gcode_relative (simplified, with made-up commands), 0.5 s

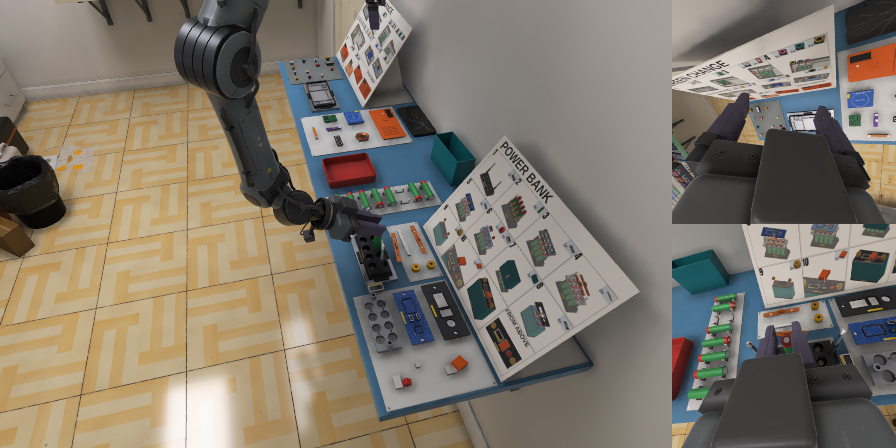R 136 -386 924, 89 2 -46, 2 -100 0, 23. L 325 329 1114, 20 30 -93, -41 -84 -35, 94. Base. Camera -84 -1002 1622, 14 67 -73, 98 -20 0

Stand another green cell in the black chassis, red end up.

T1 G91 G1 X10.1 Y20.5 Z42.7 A-4.7 B6.9 C5.8 S27.7
